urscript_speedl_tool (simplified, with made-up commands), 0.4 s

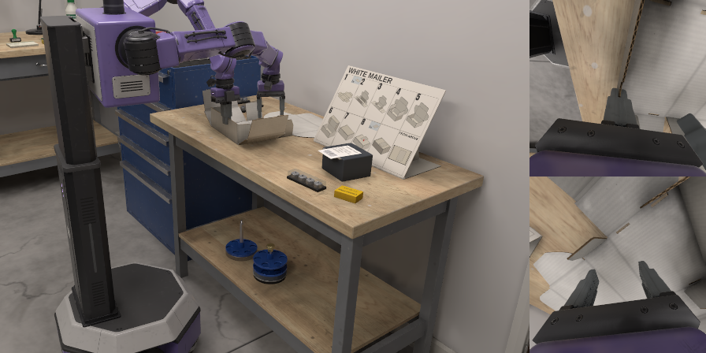R 35 589 1929, 2 100 1, -100 2 -6, 72. L -126 603 1881, 6 99 -9, 87 -1 48, 3. Base. Camera 670, 1 40 92, 100 -2 0

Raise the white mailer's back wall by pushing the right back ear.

right: speedl(in_tool([0.046, -0.104, 0.062, 0.22, -0.09, 0.00]), a=5)
right: rq_move(60)
left: speedl(in_tool([0.000, 0.000, 0.000, 0.00, 0.00, 0.00]), a=5)
left: rq_move(254)
set_base([0.000, 0.000, 0.000])
